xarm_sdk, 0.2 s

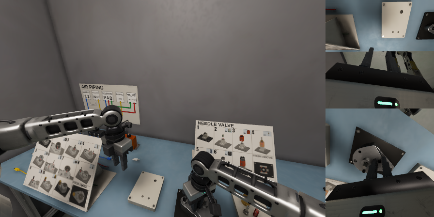R 423 68 71, 0 0 -100, -79 61 0, 14. L 328 357 213, 0 0 -100, 0 -100 0, 35. Base. Camera 121 46 563, 82 47 -33, 49 -87 0
right.set_servo_cartesian([422.7, 68.1, 70.7, 180.0, 0.0, -127.6])
right.set_gripper_position(112)
left.set_servo_cartesian([328.2, 357.1, 212.8, 179.7, -0.1, 0.0])
left.set_gripper_position(273)
base.move(0.0, 0.0, 0.0)

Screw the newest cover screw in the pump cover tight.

right.set_servo_cartesian([423.1, 67.8, 70.4, 180.0, 0.0, -127.5])
right.set_gripper_position(4)
left.set_gripper_position(269)
base.move(0.1, 0.0, 0.0)
